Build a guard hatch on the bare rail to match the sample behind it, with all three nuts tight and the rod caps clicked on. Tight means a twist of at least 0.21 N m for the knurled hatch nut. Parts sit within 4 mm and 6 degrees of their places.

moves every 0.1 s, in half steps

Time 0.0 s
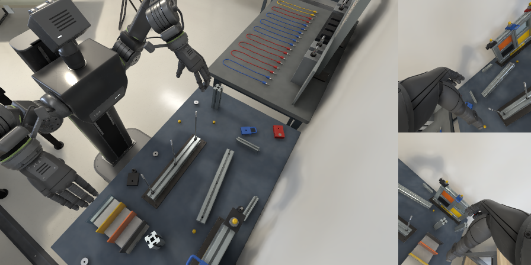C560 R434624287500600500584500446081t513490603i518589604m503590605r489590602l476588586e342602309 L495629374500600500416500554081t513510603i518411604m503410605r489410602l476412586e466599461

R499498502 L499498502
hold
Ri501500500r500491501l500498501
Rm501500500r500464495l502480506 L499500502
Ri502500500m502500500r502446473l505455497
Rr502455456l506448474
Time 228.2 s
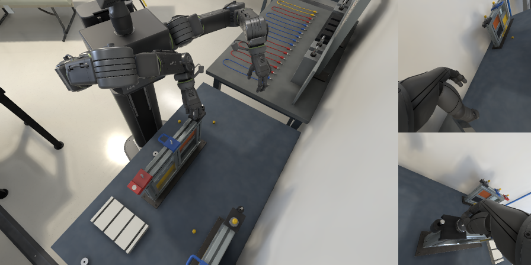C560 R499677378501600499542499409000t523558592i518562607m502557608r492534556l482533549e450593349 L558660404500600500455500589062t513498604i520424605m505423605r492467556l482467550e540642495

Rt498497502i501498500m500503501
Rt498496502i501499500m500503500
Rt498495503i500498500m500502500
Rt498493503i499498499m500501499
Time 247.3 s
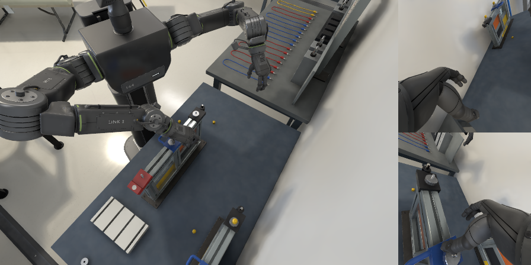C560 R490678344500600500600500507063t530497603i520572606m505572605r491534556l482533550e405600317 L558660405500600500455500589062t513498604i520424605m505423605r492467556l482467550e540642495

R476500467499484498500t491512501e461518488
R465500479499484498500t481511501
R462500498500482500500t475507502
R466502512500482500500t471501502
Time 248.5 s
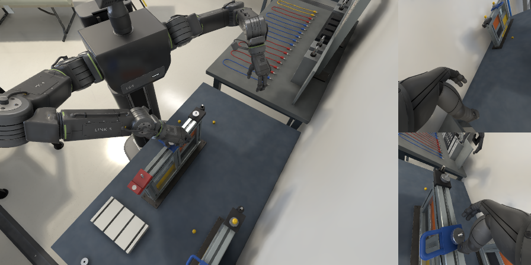C560 R482678344500600500598500520052t500508603i520572606m505572605r491534556l482533550e396602315 L558660404500600500455500589062t513498604i520424605m505423605r492467556l482467550e540642495

R503500518t508502501
R509500533t510501501
R520500534t513503502
R532498526t517507502
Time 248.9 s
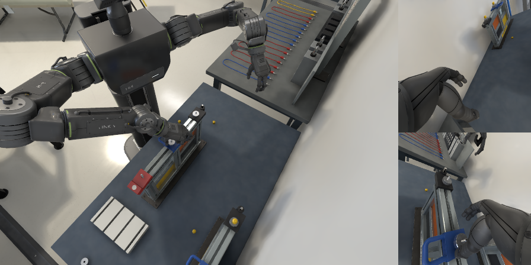C560 R483678347500600500598500520062t501498603i520572606m505572605r491534556l482533550e399602315 L557660403500600500455500589062t513498604i520424605m505423605r492467556l482467550e540642495

R541498505t518513502e541496505
R541498482t510517501
R523500462t501514500
R498500457t498508500
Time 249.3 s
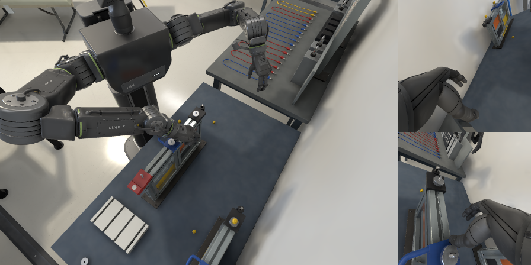C560 R490678346500600500598500520049t520511605i520572606m505572605r491534556l482533550e404602316 L558660405500600500455500589062t513498604i520424605m505423605r492467556l482467550e540642495

R474500466t494498500
R462498484t493493500
R458500506t492487500
R461500525t496483500
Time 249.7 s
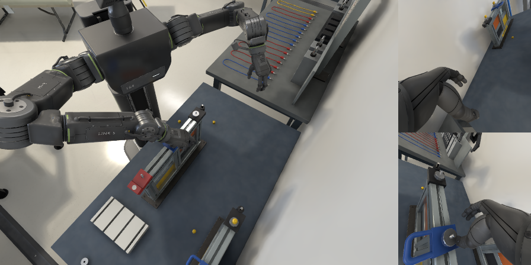C560 R485678342500600500598500520046t507514604i520572606m505572605r491534556l482533550e398603314 L558660404500600500455500589062t513498604i520424605m505423605r492467556l482467550e540642495

R476500540t501484500e495510495
R495500547t507488500
R517498539t510495500
R532500524t510501501
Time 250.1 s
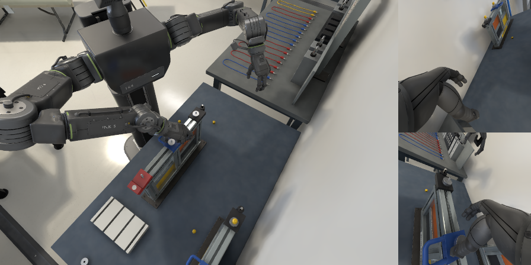C560 R484678348500600500598500520064t512496603i520572606m505572605r491534556l482533550e399604314 L557659404500600500455500589062t513498604i520424605m505423605r492467556l482467550e540642495

R537500500t507505501
R534500480t503508501
R517498464t498510500
R500498456t492510500
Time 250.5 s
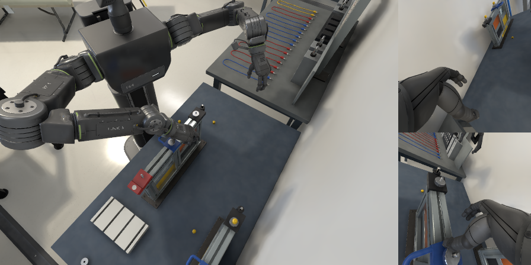C560 R490678346500600500598500520056t529504603i520572606m505572605r491534556l482533550e403605314 L558660405500600500455500589062t513498604i520424605m505423605r492467556l482467550e540642495

R478500460t488507501
R465502472t483500501
R456504498t486492501
R458504522t487485501e480492503
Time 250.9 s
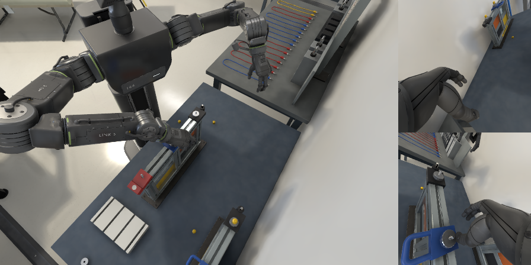C560 R486678342500600500598500520038t509522603i520572606m505572605r491534556l482533550e397606313 L558660404500600500455500589062t513498604i520424605m505423605r492467556l482467550e540642495

R472502541t493480501
R491500548t501477501
R510500543t506476501
R522500527t514477501
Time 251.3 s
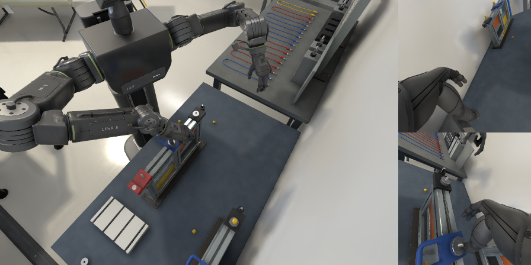C560 R486678347500600500598500521051t490509600i520572606m505572605r491534556l482533550e399604314 L558660404500600500455500589062t513498604i520424605m505423605r492467556l482467550e540642495

R525500508t521480502
R523498487t527486502
R511496472t529492503
R495498466t530498502
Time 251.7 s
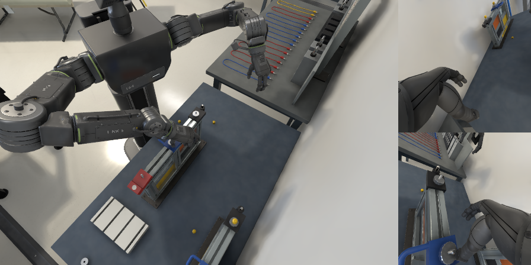C560 R490678344500600500598500522064t504496602i520572606m505572605r491534556l482533550e403605314 L558660404500600500455500589062t513498604i520424605m505423605r492467556l482467550e540642495

R476500474t527502501
R463500486t522503500e466500499
R458500508t516503499
R462500527t514499498
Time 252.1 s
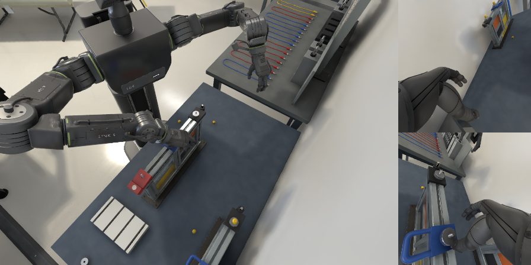C560 R485678341500600500598500521056t513504604i520572606m505572605r491534556l482533550e397606313 L558660404500600500455500589062t513498604i520424605m505423605r492467556l482467550e540642495

R475500544t514497499
R496496551t513503499
R519498538t501504500
R533500520t490503501
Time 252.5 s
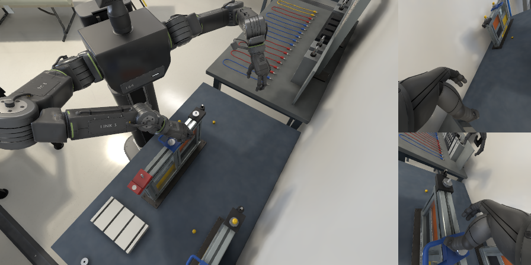C560 R485678349500600500598500521056t526504603i520572606m505572605r491534556l482533550e399604314 L558660405500600500455500589062t513498604i520424605m505423605r492467556l482467550e540642495

R536502494t487502502
R528500475t489501501
R511498464e499504498
R494498458
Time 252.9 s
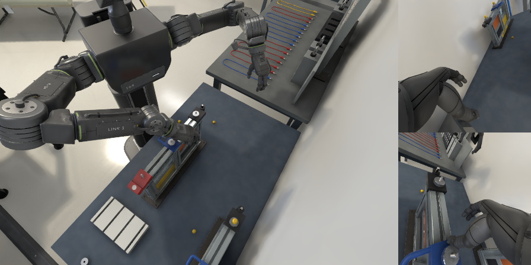C560 R490678346500600500598500520052t522508604i520572606m505572605r491534556l482533550e403605314 L558660404500600500455500589062t513498604i520424605m505423605r492467556l482467550e540642495

R477500463t489497500
R462502475t487493500
R456504498t487488500
R453502519500500500500t493486499
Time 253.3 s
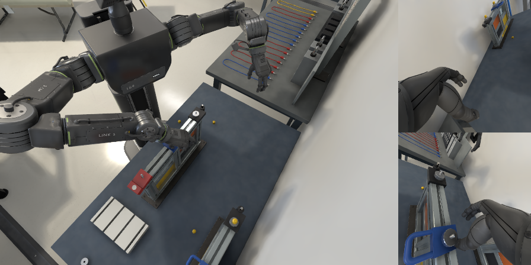C560 R485678342500600500598500520052t506508604i520572606m505572605r491534556l482533550e397606313 L558660403500600500455500589062t513498604i520424605m505423605r492467556l482467550e540642495

R454496521500510500500t499489499
R456494512500518500500t502494499
R467496501t505501501e470492504
R483498499500508500500t506504501
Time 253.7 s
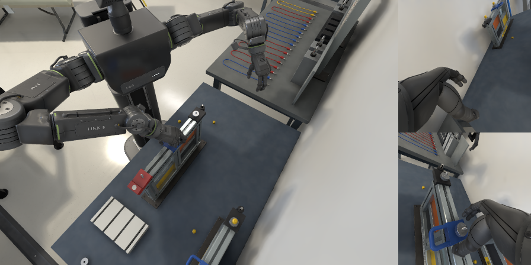C560 R478677344500600500599500512058t509502604i520572606m505572605r491534556l482533550e391605314 L558660404500600500455500589062t513498604i520424605m505423605r492467556l482467550e540642495

R493500498t505505501
hold
hold
hold
Rt501507500i498494500m498494500
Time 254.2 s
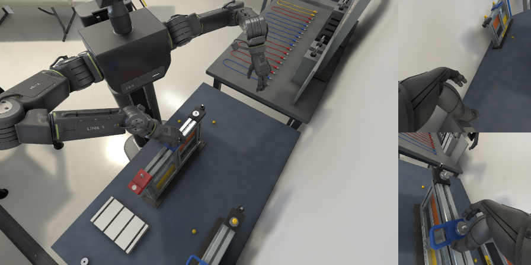C560 R478677344500600500599500512054t512506604i520572606m505572605r491534556l482533550e391604314 L558660404500600500455500589062t513498604i520424605m505423605r492467556l482467550e540642495

Rt502519500i498487500m498489501
Rt503529499i499489501m498490502
Rt504531495i500489500m499489501
Rt504531491i500489499m500488499
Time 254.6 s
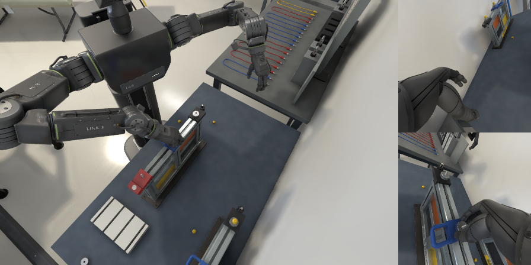C560 R477677344500600500599500512023t515524605i518559606m503560607r491534556l482533550e391604314 L557660404500600500455500589062t513498604i520424605m505423605r492467556l482467550e540642495

Rt505537485i500490499m500489499
Rt504536484i499488499m501487498
Rt502537482m501486496
Ri498486497
Rm501487496
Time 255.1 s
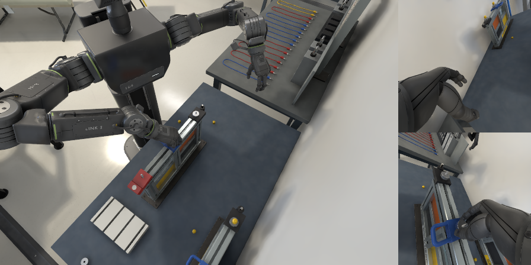C560 R477677344500600500599500512019t516526606i518559607m503557608r491534556l482533550e390604314 L557660404500600500455500589062t513498604i520424605m505423605r492467556l482467550e540642495

hold
hold
R492502502500522500500
R482502503500546500500
R483502505500564500500
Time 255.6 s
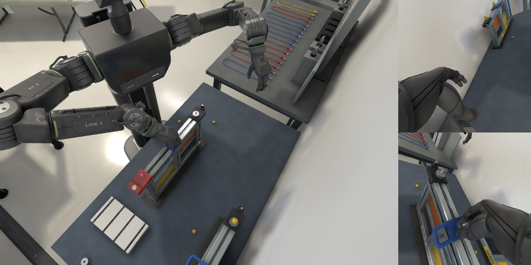C560 R476677344500600500600500495019t513530605i518562608m502561609r491534556l482533550e390605314 L558660404500600500455500589062t513498604i520424605m505423605r492467556l482467550e540642495

R489502505500568500500
R493500506500568500500
R495500504500568500500m501481494e557490505
R495500504500568500500t508531483
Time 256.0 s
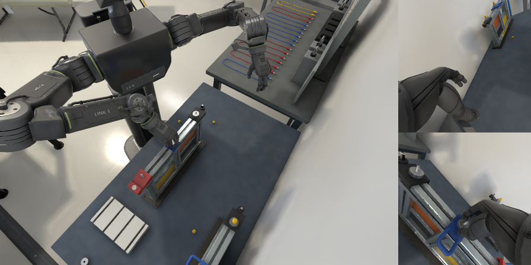C560 R476677345501600500592499460019t511532604i519563608m502564609r491534556l482533550e395605313 L558660404500600500455500589062t513498604i520424605m505423605r492467556l482467550e540642495

R495500504500566500500
R495500504501546502500
R494500502501524502500t509530484m502480494
hold
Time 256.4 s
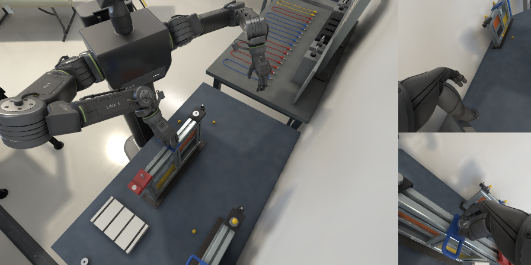C560 R476677345501600500576499435019t510533604i520563608m502564610r491534556l482533550e404604315 L558660404500600500455500589062t513498604i520424605m505423605r492467556l482467550e540642495

hold
hold
R494500502501522502500e530472519
R494500502501540502500e554448537
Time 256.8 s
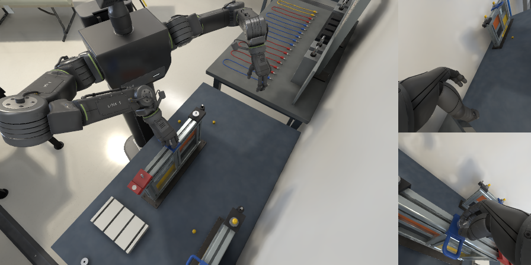C560 R476677345501600500572499430019t510533604i520563608m503564610r491534556l482533550e405603315 L558660404500600500455500589062t513498604i520424605m505423605r492467556l482467550e540642495

R495500504501554502500e568434551
R495500504501556502500e571434559
R495500504501558502500e568436566
R495502504501558502500e568440572
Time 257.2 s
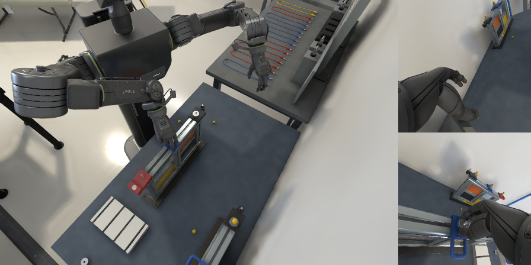C560 R477677346500600500545500411019t508533604i521563608m503565610r491534556l482533550e417591325 L558660404500600500455500589062t513498604i520424605m505423605r492467556l482467550e540642495

R495500504500558500500e561454568
R494500502500556500500
R492500502501540502500
hold
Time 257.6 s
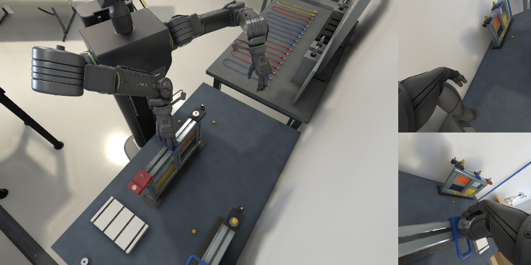C560 R478677346501600499519499402018t505534603i522562608m504566610r491534556l482533550e426585334 L558660404500600500455500589062t513498604i520424605m505423605r492467556l482467550e540642495

hold
hold
hold
R494500493t511522490i496487497m501484496
R496500485t504508498i498496500m500494499
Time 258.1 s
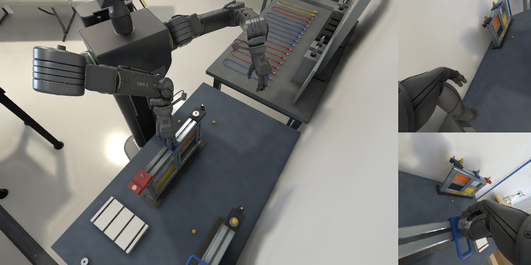C560 R478677346500600499518499402017t505533604i522561607m503565610r491534556l482533550e426585335 L558660404500600500455500589062t513498604i520424605m505423605r492467556l482467550e540642495

R497500482t501500500i500501500m500501500e497502497
R500500484502496499500t501500499i500503500m500503500e495500497
R503500489502460499500t500501499i500503500m500505500e473498485
R502502493500420500500t500503499i500504500m500505500e441502469
